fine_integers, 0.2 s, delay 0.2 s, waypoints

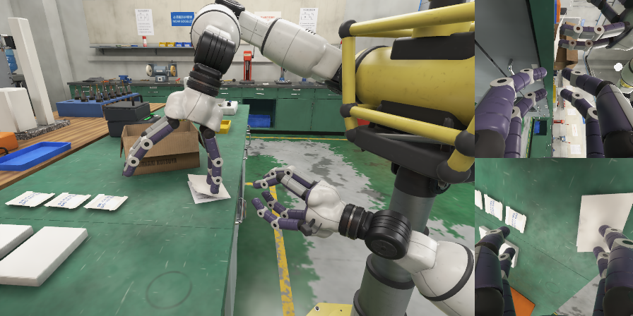R 680 -178 80, 37 1 -93, -93 -3 -37, 202, tips 29 -117 235, 29 119 234, -29 117 235, -29 -116 235. L 417 -152 1, 58 -81 0, 0 0 100, 33, tips 29 29 235, 29 -29 234, -29 -30 235, -29 30 235. Camera 697 477 376, -27 -89 -36, -96 29 1
67984,-17774,7969,-20424,19825,-3729,20170,2948,-11670,23460,2948,11851,23406,-2948,11684,23475,-2948,-11647,23468,41651,-15224,104,15110,4886,4893,3325,2924,2947,23466,2948,-2939,23448,-2948,-2959,23480,-2948,2966,23472

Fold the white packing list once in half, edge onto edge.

67097,-18163,9724,-20626,20017,-3510,20170,2948,-11660,23465,2948,11668,23417,-2948,11621,23514,-2948,-11635,23473,41686,-15177,48,15118,4895,4900,3321,2924,2861,23464,2948,-2865,23439,-2948,-2890,23471,-2948,2970,23466
